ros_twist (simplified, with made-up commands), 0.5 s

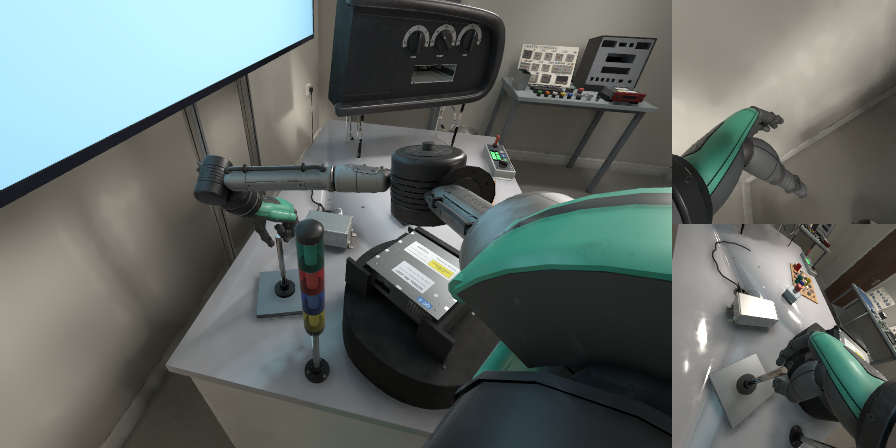R 530 -301 958, -1 0 -100, -4 -100 0, 18, tips 15 30 124, 24 64 125, 7 64 125, -10 40 65, -21 39 59. L 449 280 947, -1 0 -100, -82 -57 1, 96, tips 15 12 123, 21 -106 124, 4 -106 125, -13 -107 122, -28 -104 102. Base. Head -42 38. Camera 81 -58 1412, 56 -53 -64, -67 -74 3

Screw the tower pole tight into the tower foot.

right_twist: {linear: {x: -0.001, y: -0.003, z: 0.000}, angular: {x: 0.02, y: 0.00, z: 1.37}}
right_gripper: {position: 0.018}
right_thumb: {thumb_x: 0.000, thumb_y: 0.000, thumb_z: 0.000}
right_index: {index_x: 0.000, index_y: 0.000, index_z: 0.000}
right_middle: {middle_x: 0.000, middle_y: 0.000, middle_z: 0.000}
right_ring: {ring_x: 0.000, ring_y: 0.000, ring_z: 0.000}
right_little: {little_x: 0.000, little_y: 0.000, little_z: 0.000}
left_twist: {linear: {x: 0.000, y: 0.000, z: 0.000}, angular: {x: 0.00, y: 0.00, z: 0.00}}
left_gripper: {position: 0.096}
left_thumb: {thumb_x: 0.000, thumb_y: 0.000, thumb_z: 0.000}
left_index: {index_x: 0.000, index_y: 0.000, index_z: 0.000}
left_middle: {middle_x: 0.000, middle_y: 0.000, middle_z: 0.000}
left_ring: {ring_x: 0.000, ring_y: 0.000, ring_z: 0.000}
left_little: {little_x: 0.000, little_y: 0.000, little_z: 0.000}
cmd_vel: {linear: {x: 0.000, y: 0.000}, angular: {z: 0.000}}
head: {pan: 0.00, tilt: 0.00}
